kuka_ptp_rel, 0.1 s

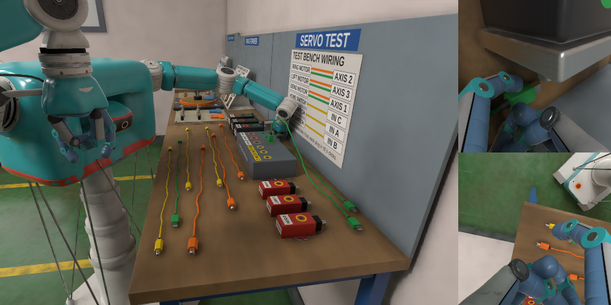R joints 78 76 -42 116 -70 110 153, 376 -302 1087, 0 0 -100, 0 100 0, 0, tips 0 26 79, 32 0 123, 0 32 123, 15 0 92. L joints 67 63 -81 56 64 -94 -6, 474 635 847, -31 60 -74, -88 11 45, 0, tips 0 -26 79, 25 0 123, 0 -25 123, 15 0 93. Torso joints 407. Base. Camera 721 -563 1256, -35 85 -39, 93 38 0

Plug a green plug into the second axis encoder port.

L: PTP_REL {A1 -0.04, A2 -0.06, A3 0.00, A4 -0.13, A5 -0.02, A6 0.08, A7 -0.04}
